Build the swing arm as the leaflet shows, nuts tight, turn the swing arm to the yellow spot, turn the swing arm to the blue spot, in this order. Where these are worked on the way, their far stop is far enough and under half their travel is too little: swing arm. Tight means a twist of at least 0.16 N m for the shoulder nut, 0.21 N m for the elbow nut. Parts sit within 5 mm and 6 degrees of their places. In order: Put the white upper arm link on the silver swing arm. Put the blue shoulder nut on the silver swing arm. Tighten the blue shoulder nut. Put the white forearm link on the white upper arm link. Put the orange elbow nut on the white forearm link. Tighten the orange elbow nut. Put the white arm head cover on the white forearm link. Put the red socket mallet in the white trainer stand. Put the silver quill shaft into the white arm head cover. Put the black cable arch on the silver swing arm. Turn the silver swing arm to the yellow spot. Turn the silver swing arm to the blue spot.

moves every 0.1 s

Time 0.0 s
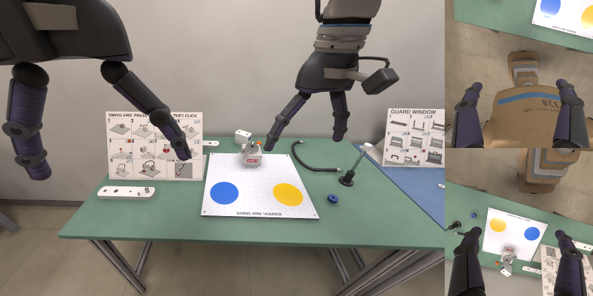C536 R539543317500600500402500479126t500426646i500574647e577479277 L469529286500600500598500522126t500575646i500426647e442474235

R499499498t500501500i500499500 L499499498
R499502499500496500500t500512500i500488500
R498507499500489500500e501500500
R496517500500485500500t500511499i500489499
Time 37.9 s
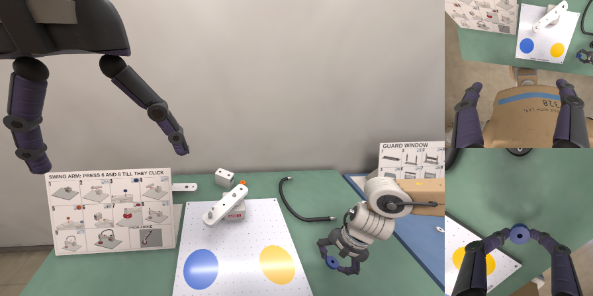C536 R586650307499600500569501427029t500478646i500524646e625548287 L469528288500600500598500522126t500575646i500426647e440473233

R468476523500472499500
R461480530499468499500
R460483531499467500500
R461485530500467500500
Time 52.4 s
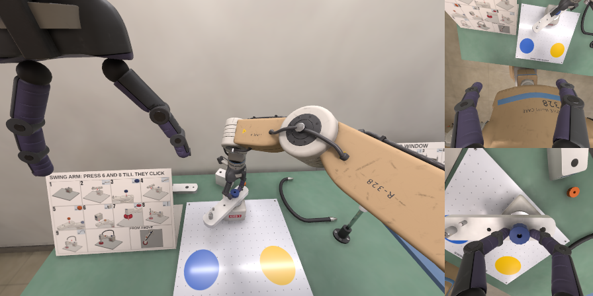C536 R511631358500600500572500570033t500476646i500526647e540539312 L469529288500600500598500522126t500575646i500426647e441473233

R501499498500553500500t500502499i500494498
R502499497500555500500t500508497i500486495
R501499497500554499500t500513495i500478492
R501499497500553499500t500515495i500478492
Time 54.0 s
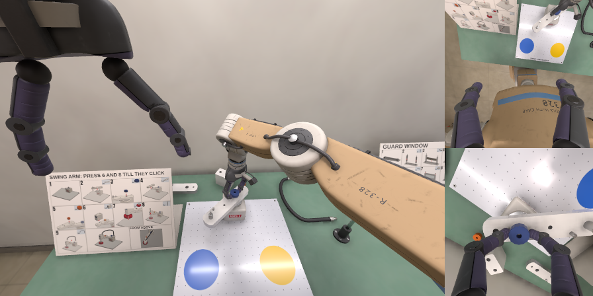C536 R512631358500600500422500437029t500477646i500523646e536547310 L469529288500600500598500521126t500575646i500426647e441473233

R500499497500554500500e498502499
R500498497500554500500e499501500
R500498497500554500500e499501500
R500498498500554500500e498502499
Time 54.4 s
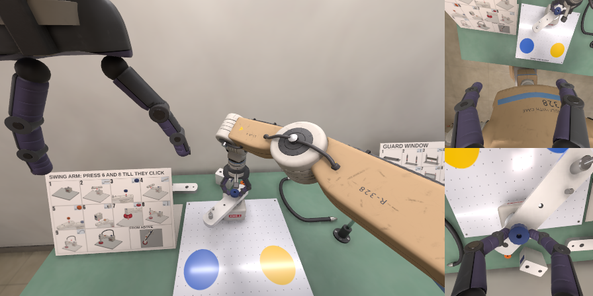C536 R512630357500600499403500522029t500477646i500523646e536546310 L469529288500600500598500522126t500575646i500426647e441473233

R500498498500554500500e498501499
R500498498501555500500e499501499
R500498498501554500500e498501499
R500498498500555500500e499500500
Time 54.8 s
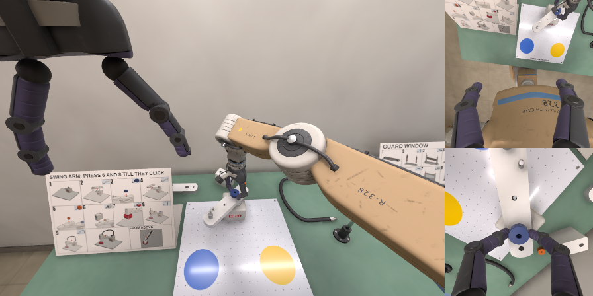C536 R511631358500600500440500580029t500477646i500523646e535547310 L469529288500600500598500521126t500575646i500426647e441473233

R501498498500555500500e498502499
R501497497500555500500e497504498
R501498497501555500500
R501498497501550500500
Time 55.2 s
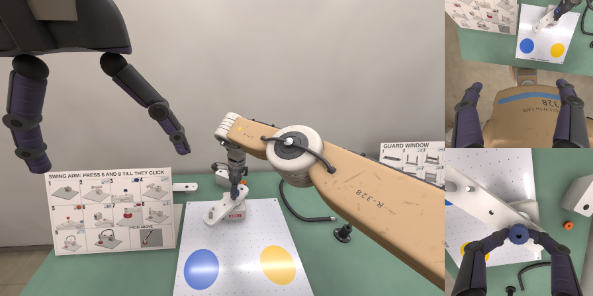C536 R511630358500600500527500596029t500477646i500523646e534548309 L469528288500600500598500522126t500575646i500426647e442473232

R501497497500532500500
hold
hold
hold
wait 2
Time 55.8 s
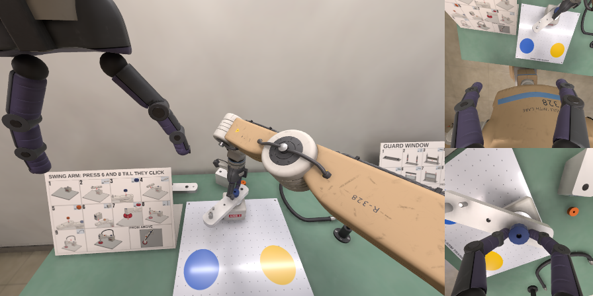C536 R511630358500600500544500590029t500477646i500523646e532549308 L469528287500600500598500522126t500575646i500426647e442473232

R502497496
R502496496
hold
hold
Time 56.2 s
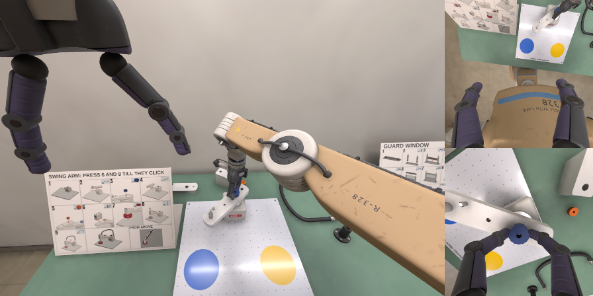C536 R511630357500600500544500590029t500477646i500523646e532549307 L469528287500600500598500522126t500575646i500426647e442473232

Rt500512496i500484495
R501496496500495500500t500504499i500494499e504495503
R501494496500476500500t500499500i500501500
R502493497500457500500t500496500i500503500
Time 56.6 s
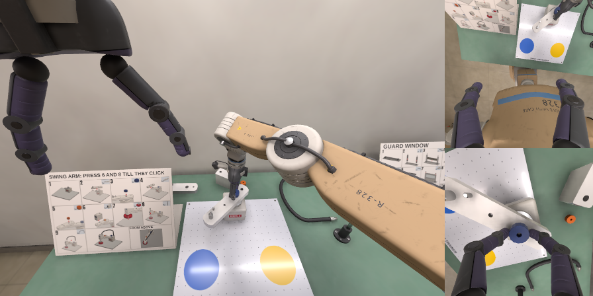C536 R511629357500600500521500598032t500476646i500525647e534547309 L469529287500600500598500521126t500575646i500426647e441473232

R502495497500448501500t500495500i500504499
R501497497500446501500t500493500i500506500
R501498497500446500500i500505500
R501499496500446500500t500497500
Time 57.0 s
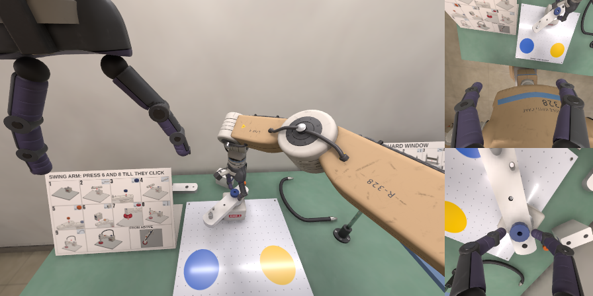C536 R512629357500600500444500583045t500469646i500530647e539541311 L469529288500600500598500522126t500575646i500426647e441473233

R501499497500447500500e502497501
R501498497500446500500e500501500
R500498498500446501500e499502499
R500498499500446500500e496502499
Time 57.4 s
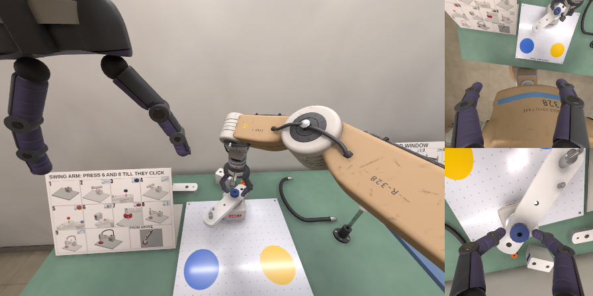C536 R512629357499600500401499517046t500469646i500531647e541540312 L469529288500600500598500521126t500575646i500426647e441474233

R500499499500445500500e496503499
R500499498500445500500e497503499
R501498498500446500500e497503499
R501499498500447500500e496504499
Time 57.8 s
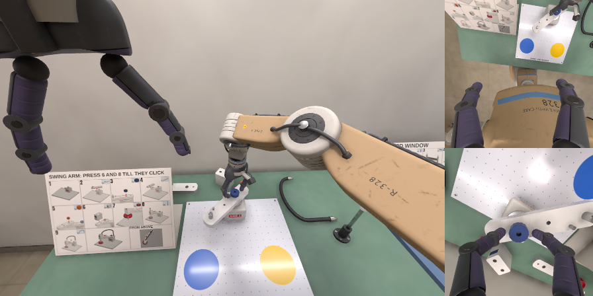C536 R512629357500600499421499439046t500469646i500531647e540540312 L469528287500600500598500522126t500575646i500426647e441473233

R501499498500446500500e497503499
R500498498501446500500e499501499
R500498497501445500500e499501500
R501498497500446500500e498502499
